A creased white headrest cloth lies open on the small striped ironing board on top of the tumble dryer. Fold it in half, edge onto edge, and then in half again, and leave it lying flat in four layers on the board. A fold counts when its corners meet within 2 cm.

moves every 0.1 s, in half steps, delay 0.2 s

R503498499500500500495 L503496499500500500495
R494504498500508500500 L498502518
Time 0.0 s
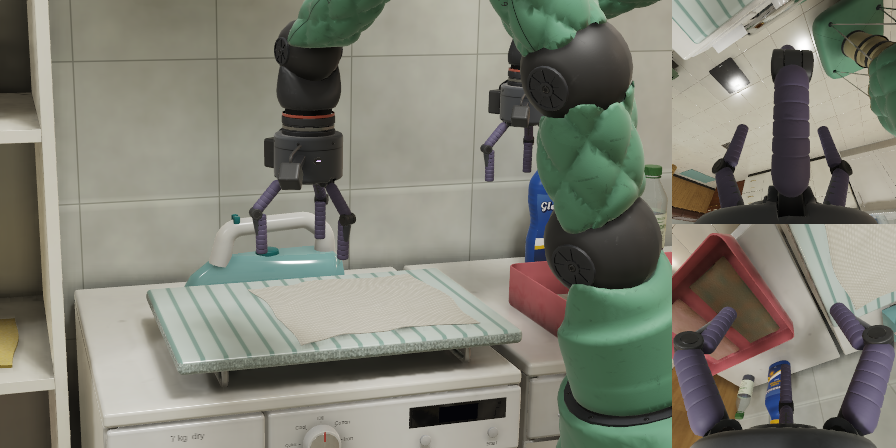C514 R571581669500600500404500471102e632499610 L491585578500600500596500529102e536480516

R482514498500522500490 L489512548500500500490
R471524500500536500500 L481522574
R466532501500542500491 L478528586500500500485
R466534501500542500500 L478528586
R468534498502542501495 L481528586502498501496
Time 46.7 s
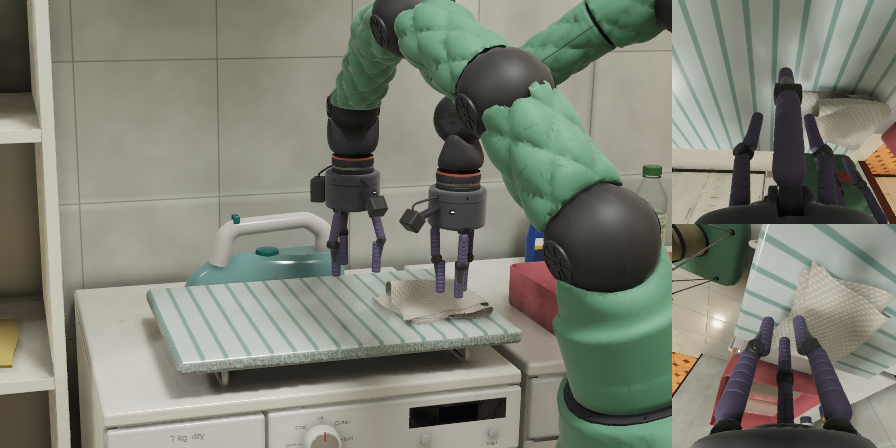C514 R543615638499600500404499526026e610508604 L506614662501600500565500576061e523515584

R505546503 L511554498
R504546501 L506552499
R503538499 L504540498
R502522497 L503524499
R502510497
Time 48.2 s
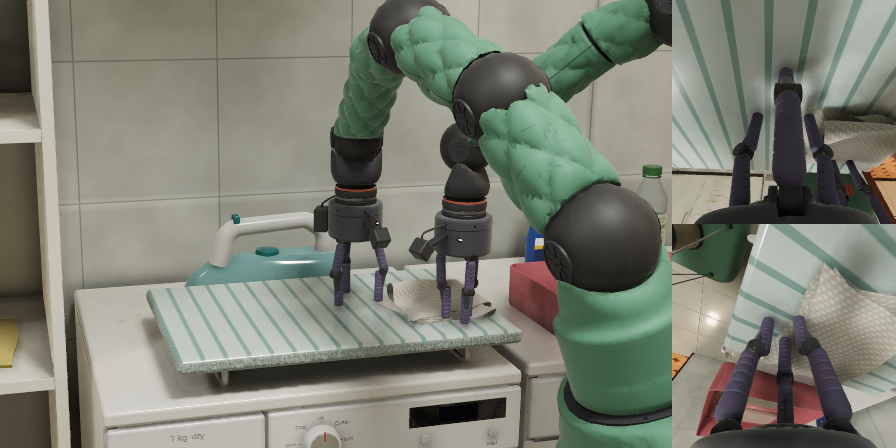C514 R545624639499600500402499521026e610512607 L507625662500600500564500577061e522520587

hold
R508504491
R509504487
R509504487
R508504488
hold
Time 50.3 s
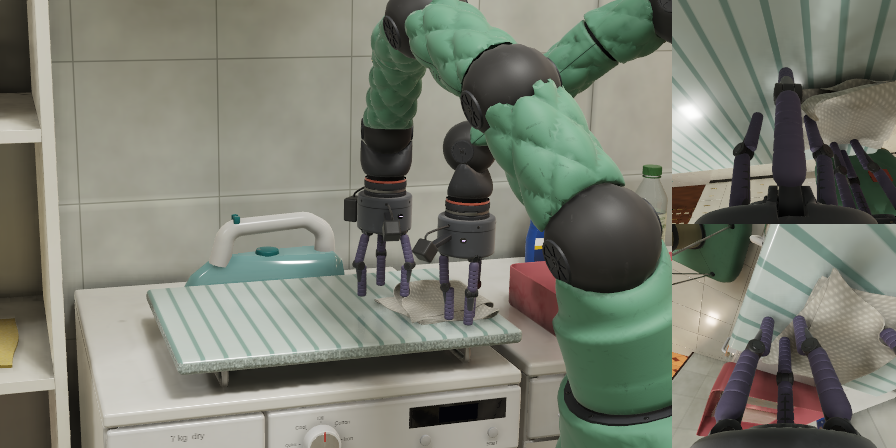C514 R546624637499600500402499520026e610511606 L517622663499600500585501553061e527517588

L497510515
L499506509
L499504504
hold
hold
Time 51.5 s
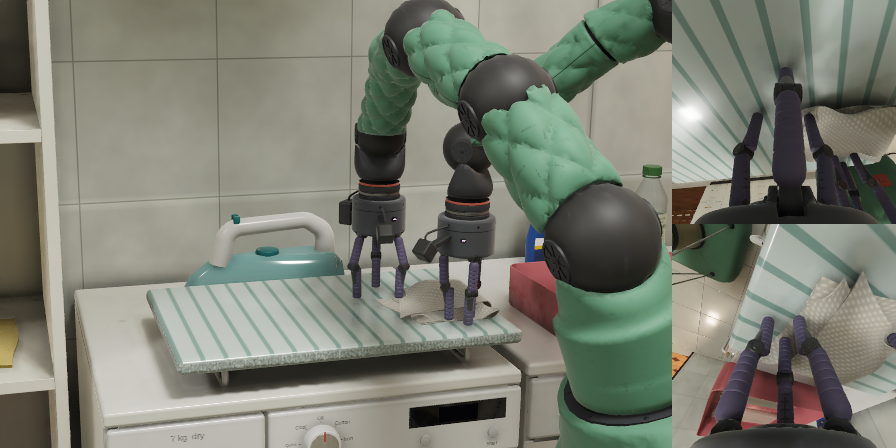C514 R546624637499600500402499520026e610512606 L516624667500600500585500553061e527521591

L467476470
L469470472
L475462476
L481458482
L488466489
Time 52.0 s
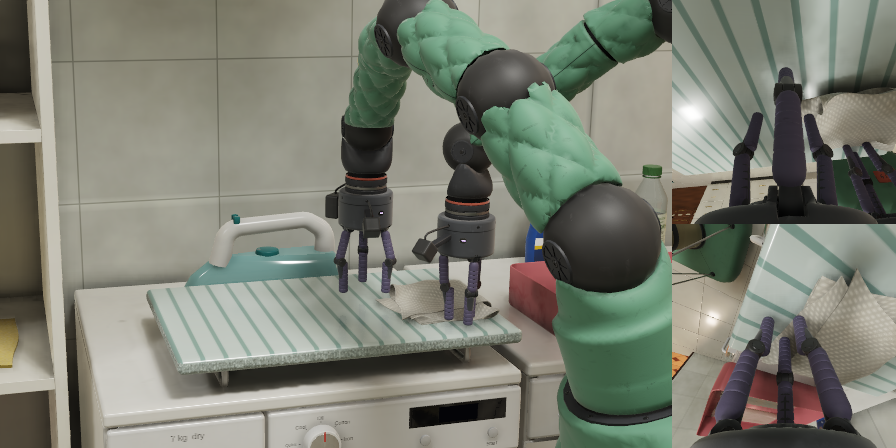C514 R546624637499600500402499520026e610511606 L509620662499600500585500553061e524516586

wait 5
L504496498
hold
hold
R505492496 L508500506500516500500
R505480496501500498503 L512504511501532498500
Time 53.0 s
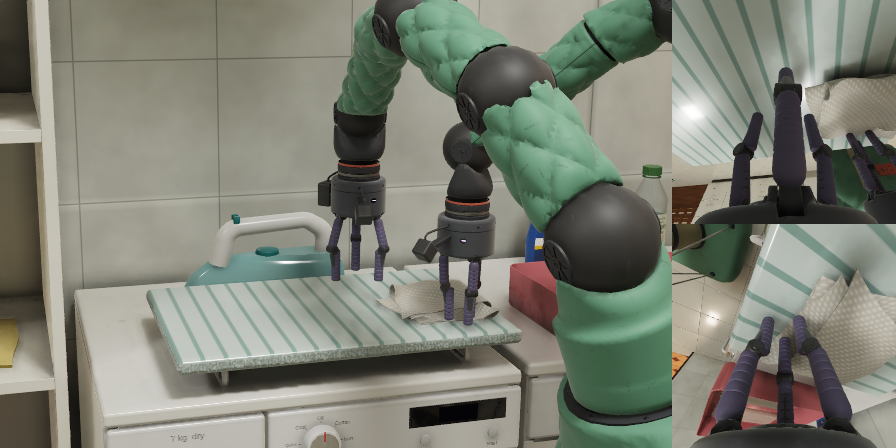C514 R546624637499600500402499520026e610511606 L507616661499600500585501553061e524514584

R502476497500502500500 L515508513501542498500
R501476498500508500509 L515508513500544500500
R497480498500514500500 L517508511500544500500
R494482498500520500519 L517508511500544500500
R490484500500528500500 L517510511500542500500
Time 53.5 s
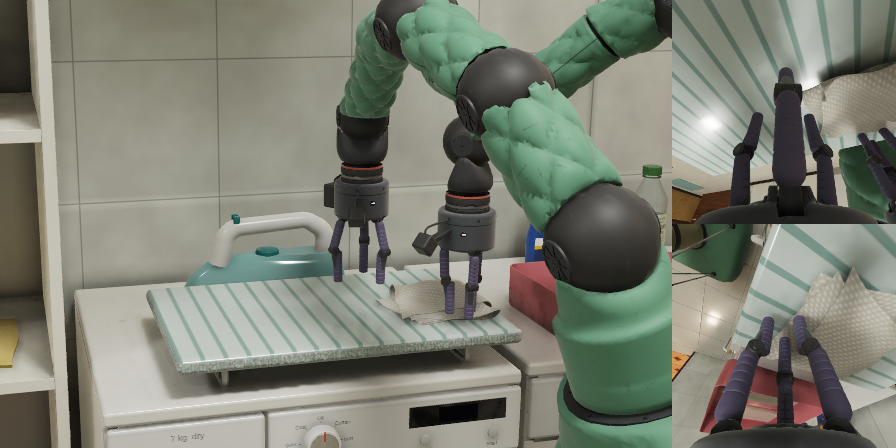C514 R546621637500600500403500523026e611510605 L510617663500600500595500532061e524516586

R488488499500534500510 L517508511500542500500
R487490498500538500500 L518510510500540500500
R484492499500540500512 L516510508500536500500
R482492498500542500500 L513510506502530501500
R482494498500542500509 L511510505502526501500
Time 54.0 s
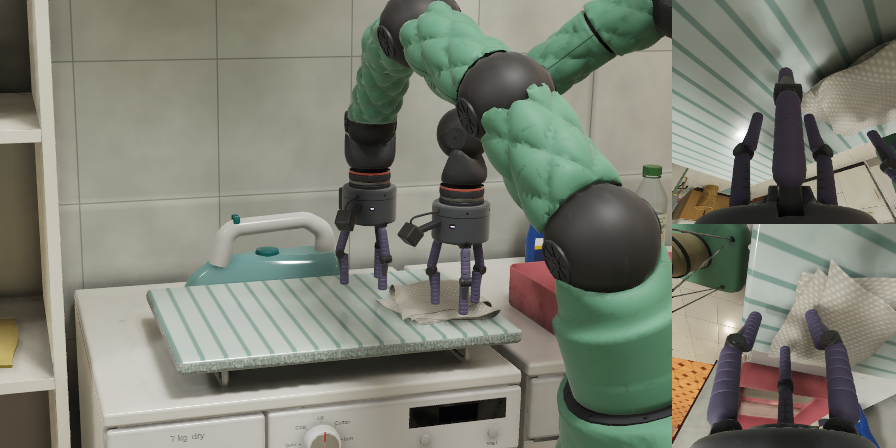C514 R543619637500600500410500544057e609510604 L513620666501600500600499501061e526519589

R483498496500542500500 L509510504502520501500
R482500495500540500506 L511510502500514500500
R480504491500540500500 L508510503
R477512487500540500500 L506510499
R476518486502538501503 L503510499
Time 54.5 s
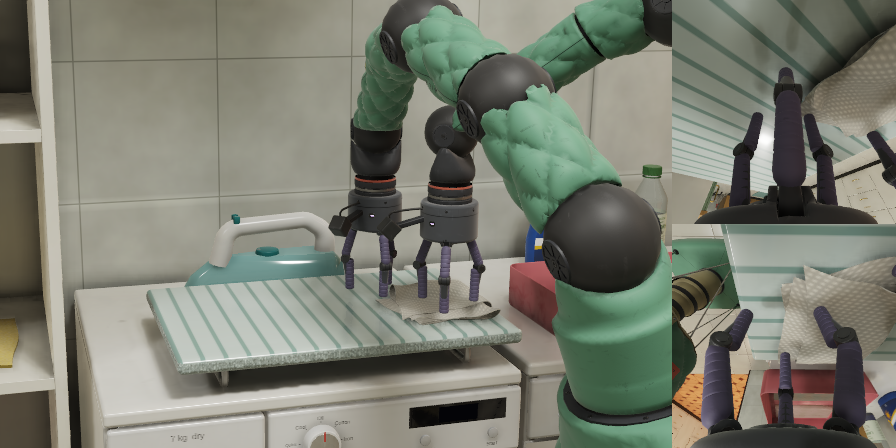C514 R539619637500600500428500569077e606512604 L514623667500600500599500485061e526520590

R480522487502532501500 L504508498
R487520491
R496518495500510500500
R501514498
R503512499
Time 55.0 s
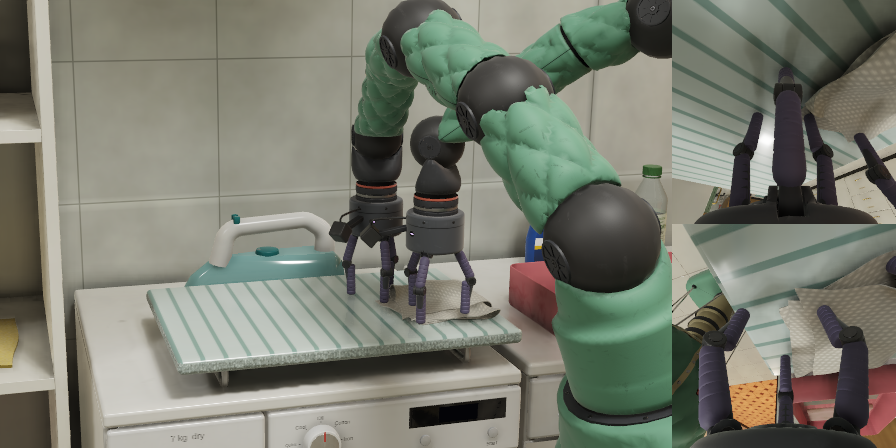C514 R534623635500600500445500584080e602516603 L515625667500600500599500484061e526521591

hold
hold
R504500498
hold
hold
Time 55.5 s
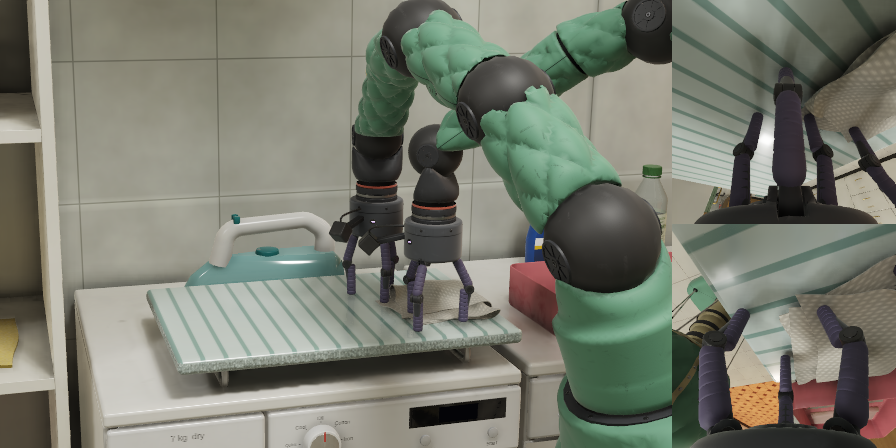C514 R534625635500600500446500584080e602517604 L515625667500600500599500484061e526521591

R506500494
R510500492
R512500489
R513500487
R515500486
R515500486
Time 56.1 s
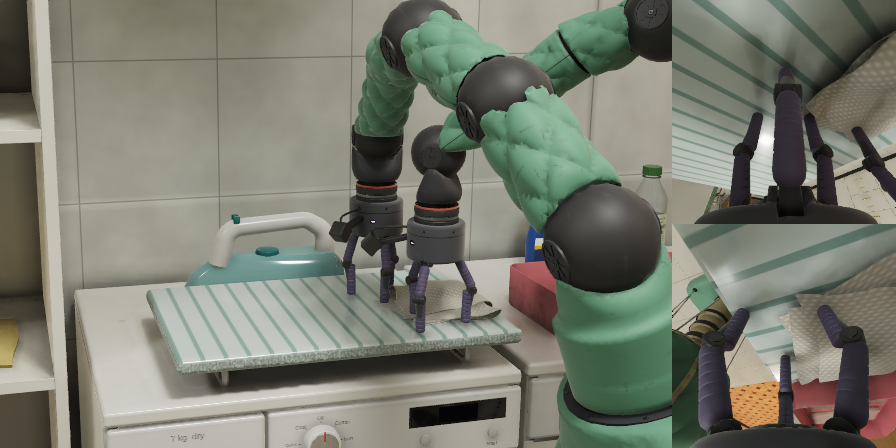C514 R535625634500600501446499584080e603516603 L515625667500600500599500484061e526521591

R515500486
R513500487
R511500491
hold
hold
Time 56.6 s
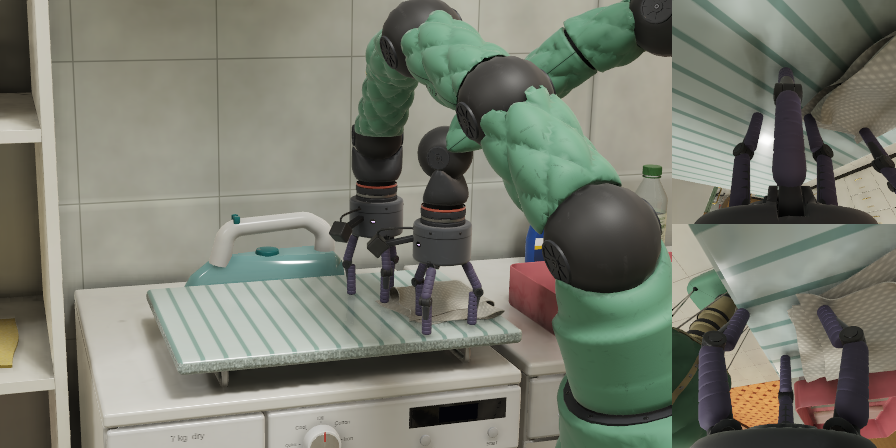C514 R537625632500600501446499584080e604514602 L515625667500600500599500484061e526521591

hold
R510500492
R514500490
R514500490
R513500492
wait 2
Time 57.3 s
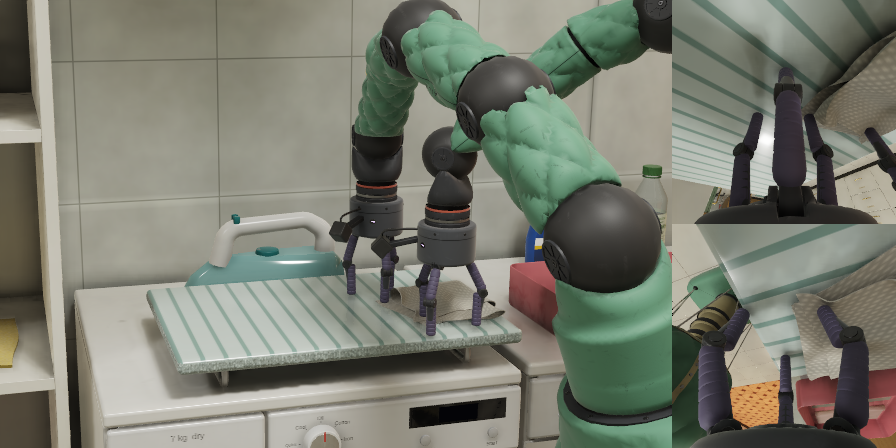C514 R539625631500600501446499584080e605513602 L515625667500600500599500484061e526521591

R505494496
R505486496
R505470496
R504460498
R501464498
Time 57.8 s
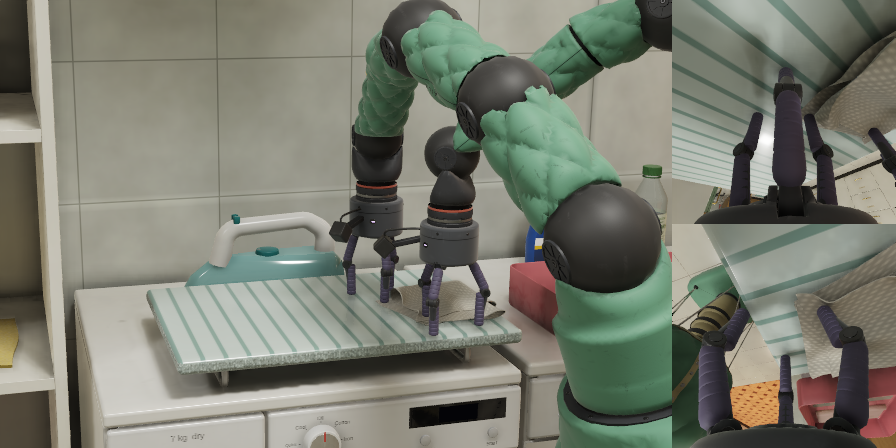C514 R540624630500600500446500584080e606512602 L515625667500600500599500484061e526521591

hold
hold
hold
hold
hold
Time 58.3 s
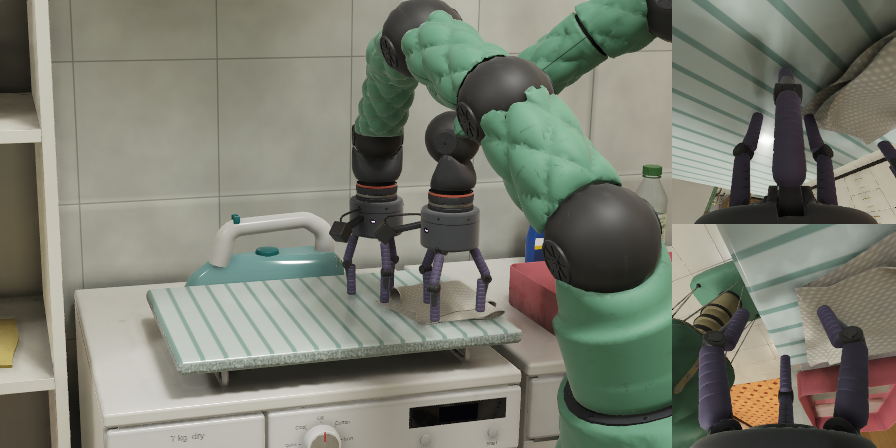C514 R540620630500600500446500584080e607510601 L515625667500600500599500484061e526521591

hold
hold
R504496501
hold
hold
R503498499
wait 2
R517468497499488502507 L499484497
R532440495501476503511 L498466496502500501503
R549420495501466503500 L493446493
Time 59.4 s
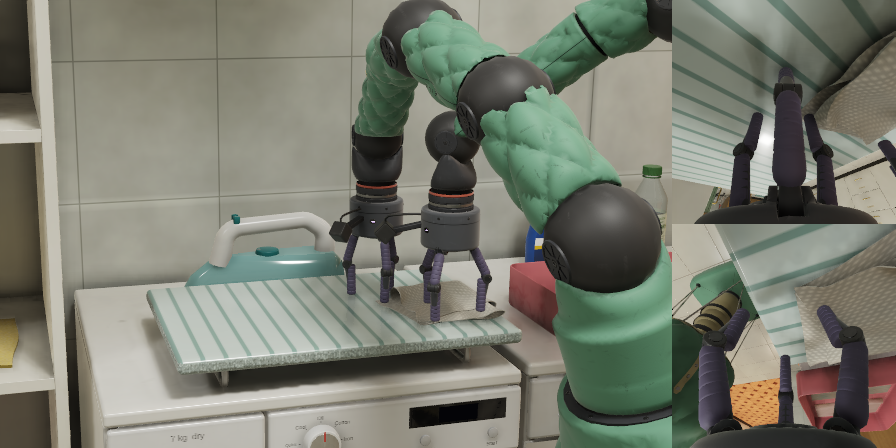C514 R540619630501600500445501583080e607510601 L515625667501600500599499484061e526521591

R558422493500464500512 L489436488502496501507
R564430495500464500500 L481432482500492500500
R569434498500464500503 L471432475500488500515
R575438500500464500500 L460430466498484499500
R579442500499464497500 L453426459500482500513
